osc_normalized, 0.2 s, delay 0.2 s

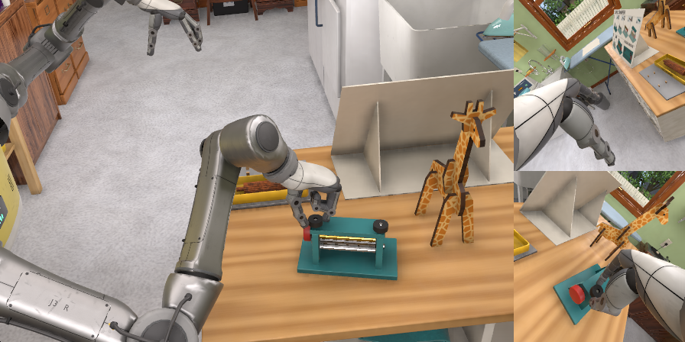R 704 -124 114, 1 1 -100, 100 9 1, 15, tips 15 29 134, 17 71 136, 7 49 67, -11 46 60. L 490 464 266, 0 0 -100, -100 0 0, 104, tips 9 10 133, 25 -112 135, 6 -113 135, -11 -113 131. Camera 510 -903 758, 10 83 -55, 98 -17 -8

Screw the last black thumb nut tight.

[0.000, 0.000, 0.000, 0.000, 0.000, 0.000, 0.63, 0.004, 0.013, 0.000, 0.000, 0.000, 0.000, -0.003, -0.005, 0.028, 0.000, -0.004, 0.021, 0.000, 0.000, 0.000, 0.000, 0.000, 0.000, -1.00, 0.000, 0.000, 0.000, 0.000, 0.000, 0.000, 0.000, 0.000, 0.000, 0.000, 0.000, 0.000]
